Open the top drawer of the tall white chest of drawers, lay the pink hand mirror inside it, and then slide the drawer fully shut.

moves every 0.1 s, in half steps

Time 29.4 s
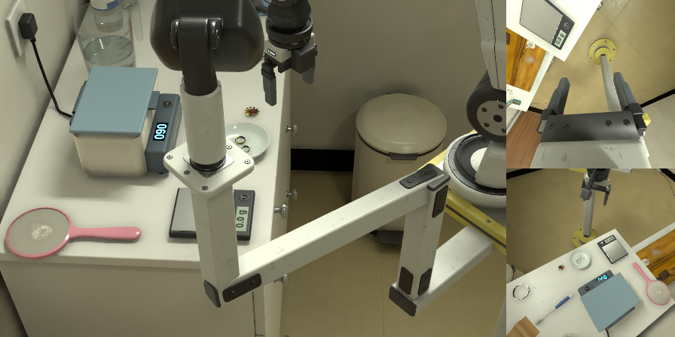C545 R505697490500600500576500565068

hold
R500502502
R500506506502498500500
R501516512504498502500
R504524520504498502500
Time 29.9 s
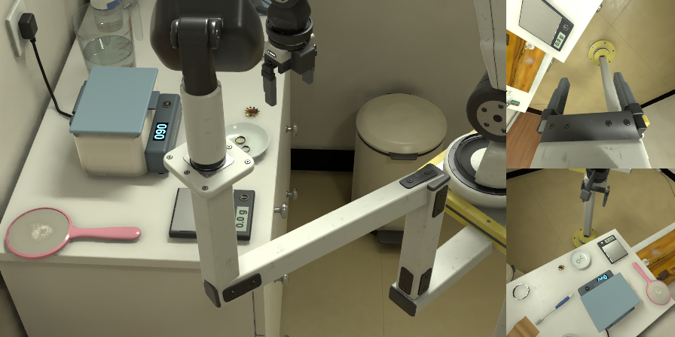C545 R505699491500600501575499566068

R508532527506496504500
R513540533508494503500
R513548535508494503500
R513554535510492503500
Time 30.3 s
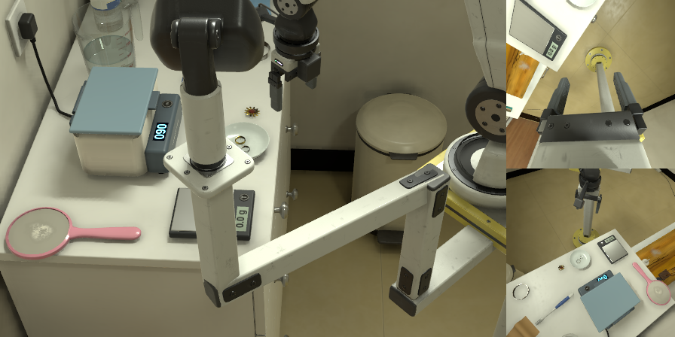C545 R507707498497600506573498568068

R515558535510490505500
R519564535511488507500
R521568535511488507500
R523570534509486507500
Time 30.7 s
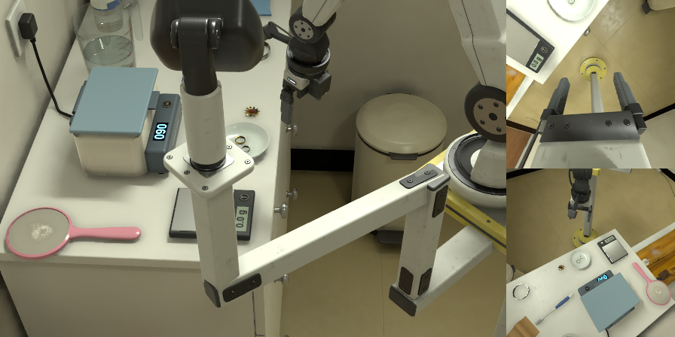C545 R511721505492599513567495574068

R522568530509484509500
R522568526509484509500
R520568521507484510500
R517568515505482512500
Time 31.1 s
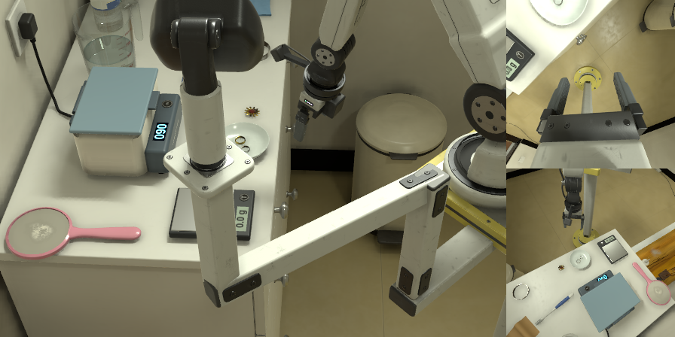C545 R515735511484597517559496581068

R513564511505482516500
R511562507503482516500
R506560504503482516500
R504560500503480518500
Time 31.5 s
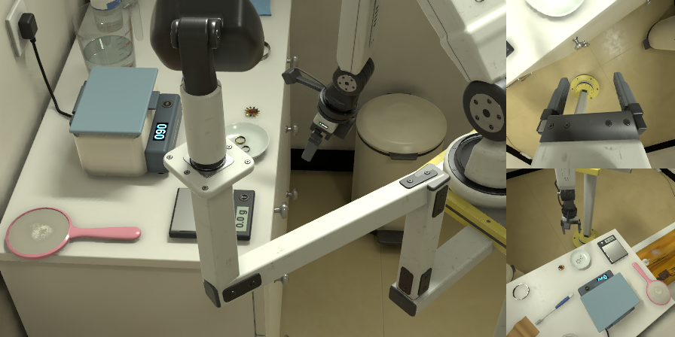C545 R518749512471594517547499588068

R502560498504482520500
R498556498504482520500
R496552496504482520500
R496550496504484520500
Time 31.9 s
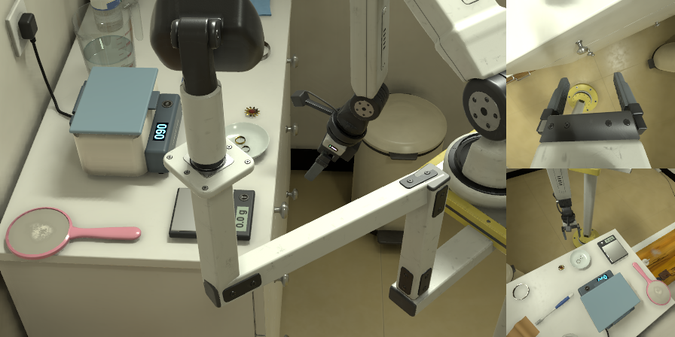C545 R517761512455588514535503594068

R494546494504484520500
R492544497504484520500
R492540497505486520500
R490538497505486518500
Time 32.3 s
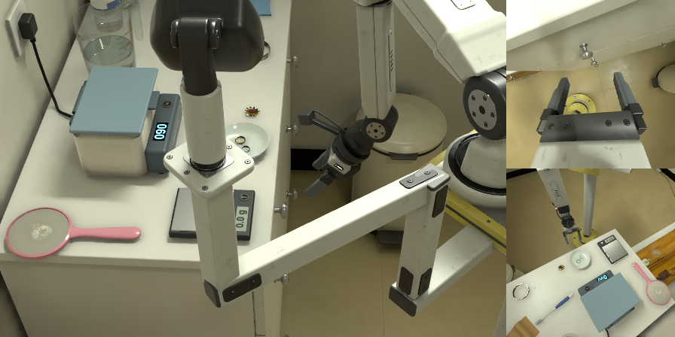C545 R516770511441580511524504597068

R488536499505486518500
R488532501505488516500
R490530499505488514500
R490528497505490512500
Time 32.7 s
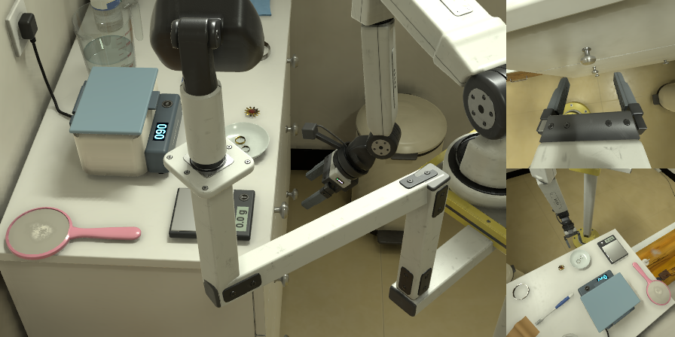C545 R513777511433573508515503599068

R492524497505492512500
R494518496505494510500
R494512498502494506500
R496508498502496504500
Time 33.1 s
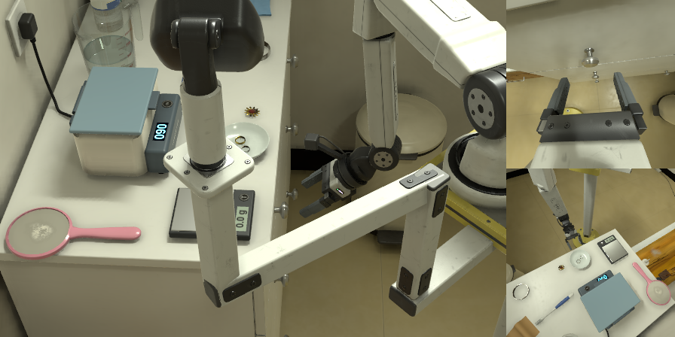C545 R512782510427568506508501600068

R496502500
hold
hold
R500502500
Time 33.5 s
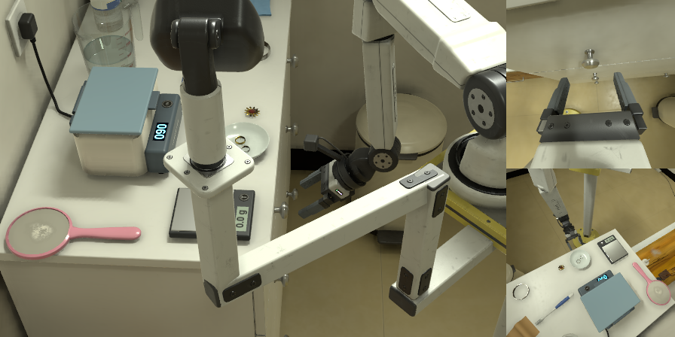C545 R511782510426567506508500600068

R498504500
R494506500
R486512501
R482516501
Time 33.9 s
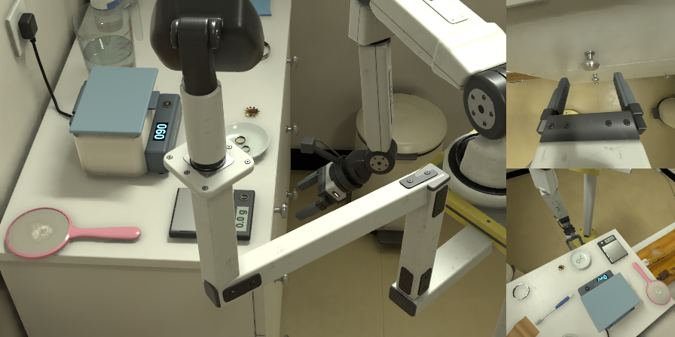C545 R509784510426567506508500600068

R478520502
R474522502500500500488
R472524502
R472522504
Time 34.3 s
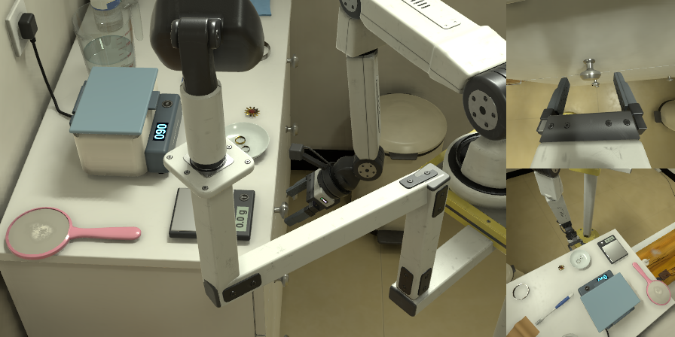C545 R504789511426567506508500600068

R476520502
R478516502
R484512499
R490508501
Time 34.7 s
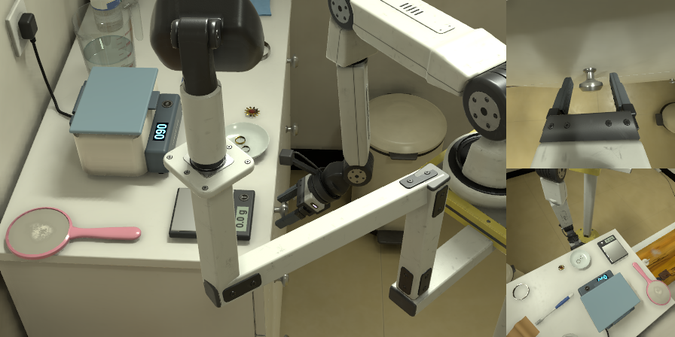C545 R500792511426567506508500600056

hold
R500502500
hold
R500500500500500500460
R500500500500500500460
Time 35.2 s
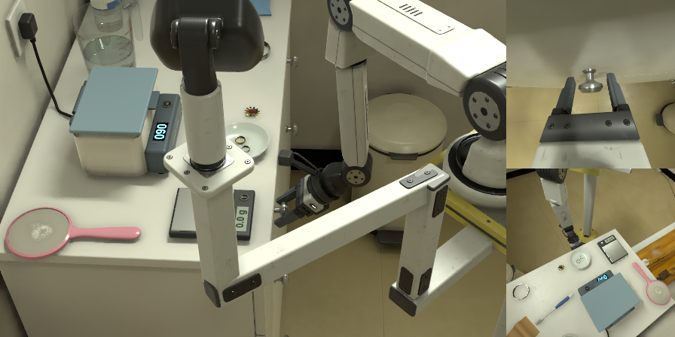C545 R499792511426567506508500600037

R500500500500500500460
R500500500500500500490
R500500500500500500490
R500500500500500500490
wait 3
R502500500
R506500500
R512500499
R520500498
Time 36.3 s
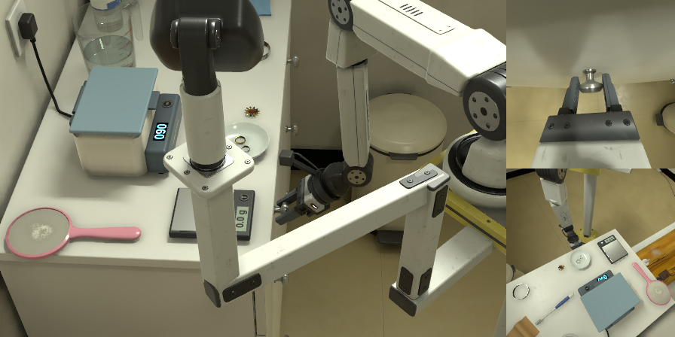C545 R500792511426567506508500600034

R526500498
R530500498
R534500497
R536500497
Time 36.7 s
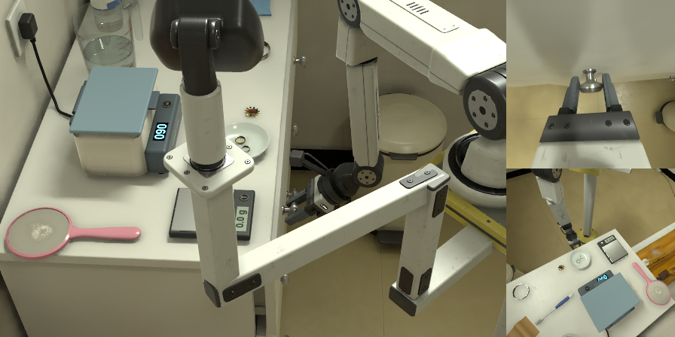C545 R505792510426567506508500600034

R536500497
R536500497
R538500499
R542500499
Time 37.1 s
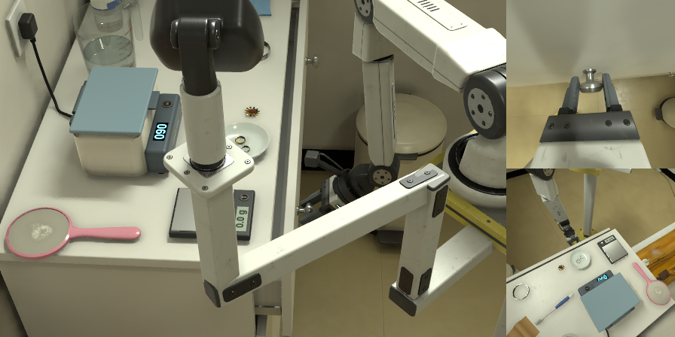C545 R513792510426567506508500600034

R544500499
R544500499
R544500499
R546500499
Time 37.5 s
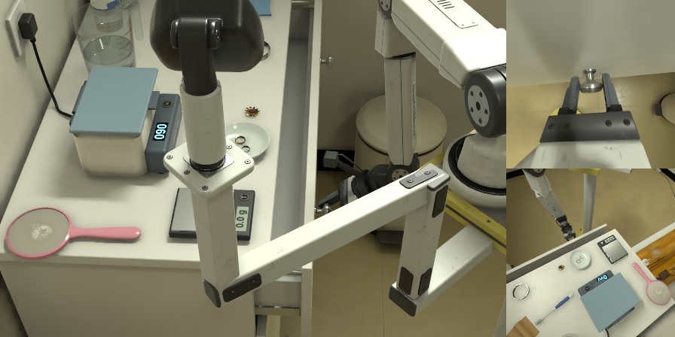C545 R521792509426567506507500600034

R546500499
R546500499
R546500499
R546500499
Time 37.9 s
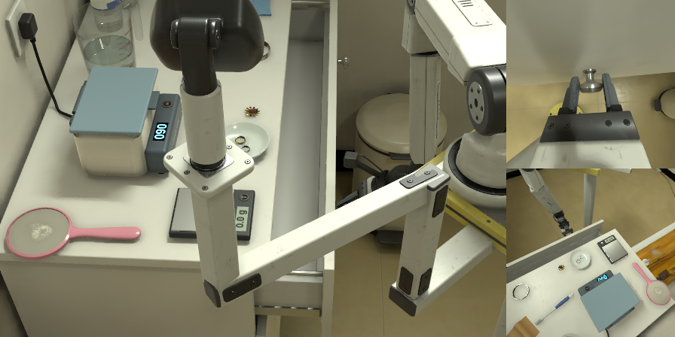C545 R531792508426567505507500600034

R546500499
R546500499
R544500499
R542500499
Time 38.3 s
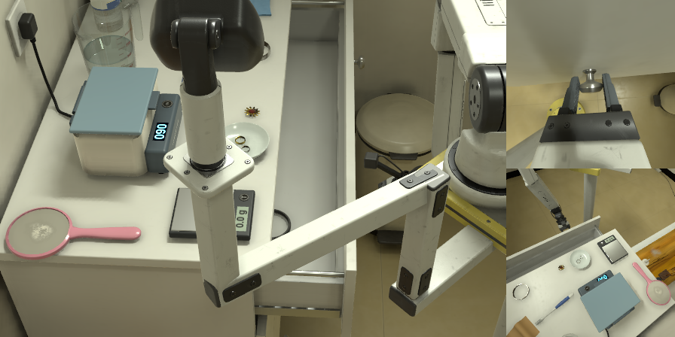C545 R540792508426567505507500600034

R540500499
R538500499
R536500499
R534500499
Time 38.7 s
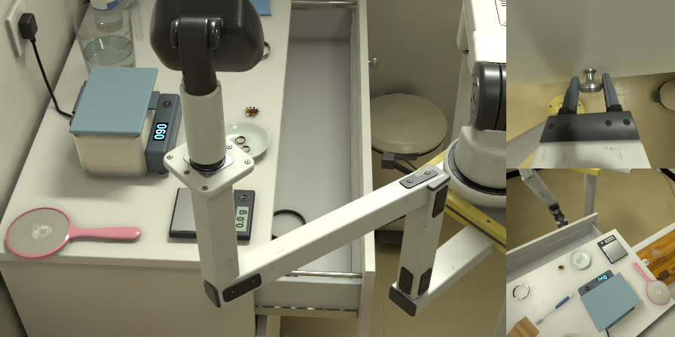C545 R548792507426567505507500600034

R530500500
R528500500
R524500500
R522500500
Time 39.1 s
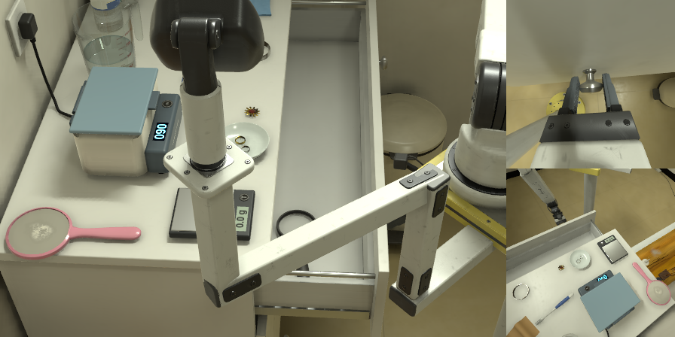C545 R553792507426567505507500600034

R518500503
R514500503
R510500503
hold
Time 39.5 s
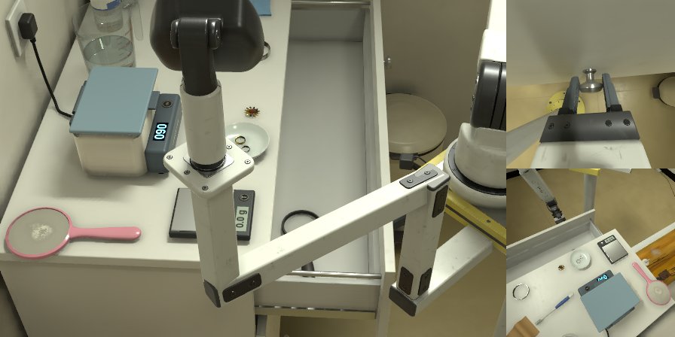C545 R555792506426567505507500600034

hold
hold
R500500500500500500500
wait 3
R500500500500500500520
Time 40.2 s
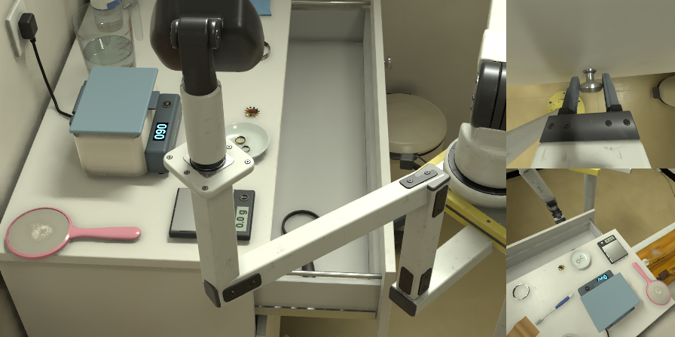C545 R555792506426567505507500600034

hold
hold
hold
hold
R504496500500500498500
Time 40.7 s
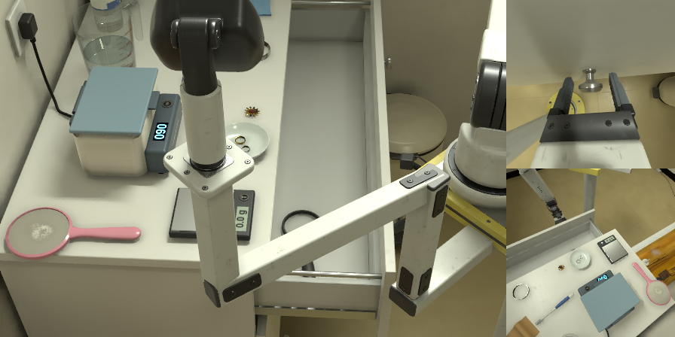C545 R555792506426567505507500600054

R508492501
R512488503500500496500
R514486501498502496500
R518482501498502494500
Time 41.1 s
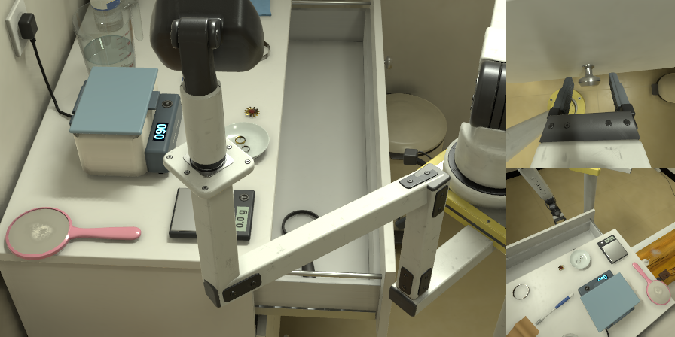C545 R558789507428569505508501600054

R520476498497500492500
R522470500497500490500
R524466500497500490500
R524462502497502488500
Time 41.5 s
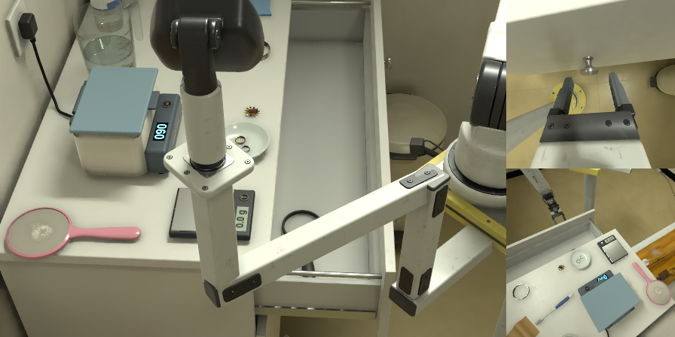C545 R563783507433574504508502600054

R522460502497502488500
R522456500497500486500
R520454502497500484500
R516452505499500484500
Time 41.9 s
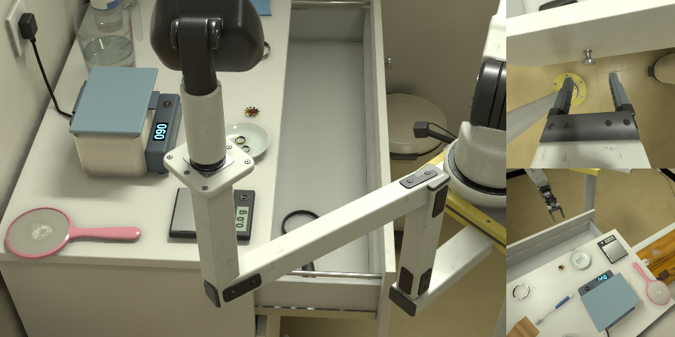C545 R567774507440580503509503600054

R511452507499500484500
R505450508499500482500
R499450508499498482500
R491450509499498482500
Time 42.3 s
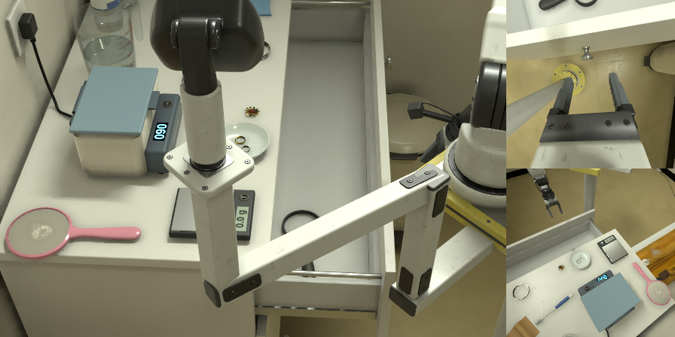C545 R568764509451587502509502600054

R483450509500498480500
R473450510500498480500
R465452509503496482500
R456454505505496482500
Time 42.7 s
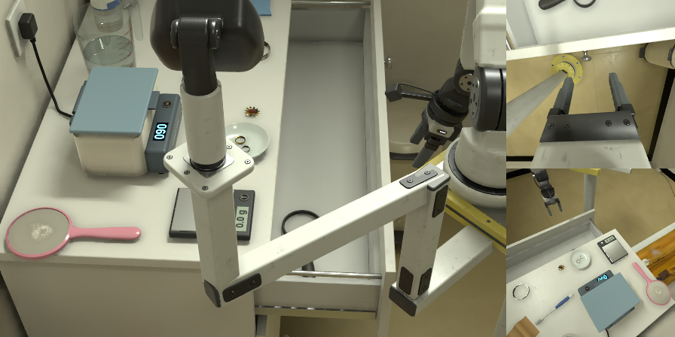C545 R563753511464593502508501600054

R448458504505496482500
R440460503505496482500
R434464499507494483500
R427466491507494485500
